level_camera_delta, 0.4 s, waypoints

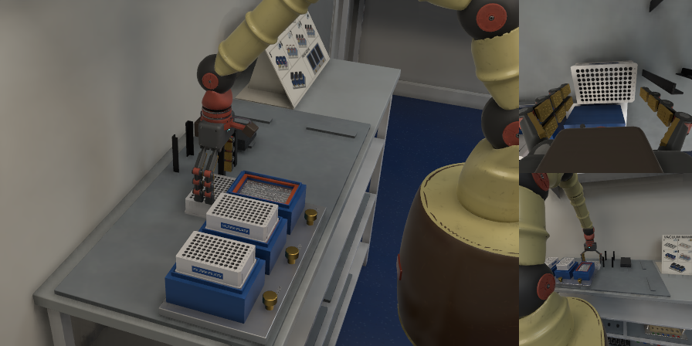R -73 833 1258, 0 100 -1, 33 1 94, 132. Base. Camera 1752, 2 53 85, 100 -3 0

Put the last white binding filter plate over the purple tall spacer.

R498521499501500500500 B500500500
